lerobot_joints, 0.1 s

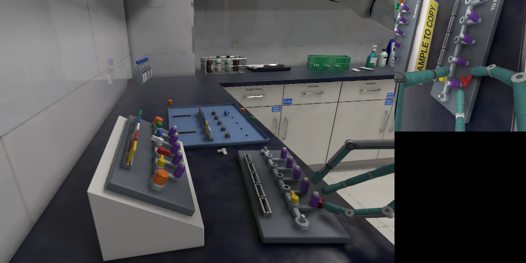R joints 86 0 -120 92 -126 105 148, 509 -60 50, 52 -60 -60, -39 46 -80, 41, tips 0 -27 200, 23 14 200, -24 13 200. Torso joints 441. Base. Camera 883 165 326, -41 -83 -38, -89 45 -2
{"j1.pos": 85.8, "j2.pos": -0.3, "j3.pos": -120.2, "j4.pos": 91.6, "j5.pos": -125.6, "j6.pos": 105.1, "j7.pos": 148.2, "grip.pos": 24, "thumb_x.pos": 0.0, "thumb_y.pos": -26.7, "thumb_z.pos": 199.8, "index_x.pos": 23.4, "index_y.pos": 13.7, "index_z.pos": 199.7, "middle_x.pos": -23.7, "middle_y.pos": 13.5, "middle_z.pos": 199.9, "t1.pos": 441.0, "forward.pos": 0.0, "left.pos": 0.0, "turn_left.pos": 0.0}

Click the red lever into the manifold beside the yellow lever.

{"j1.pos": 84.8, "j2.pos": 0.1, "j3.pos": -121.4, "j4.pos": 90.9, "j5.pos": -127.3, "j6.pos": 103.3, "j7.pos": 147.7, "grip.pos": 24, "thumb_x.pos": 0.0, "thumb_y.pos": -26.9, "thumb_z.pos": 199.9, "index_x.pos": 23.5, "index_y.pos": 13.8, "index_z.pos": 199.8, "middle_x.pos": -23.6, "middle_y.pos": 13.4, "middle_z.pos": 199.9, "t1.pos": 441.0, "forward.pos": 0.0, "left.pos": 0.0, "turn_left.pos": 0.0}
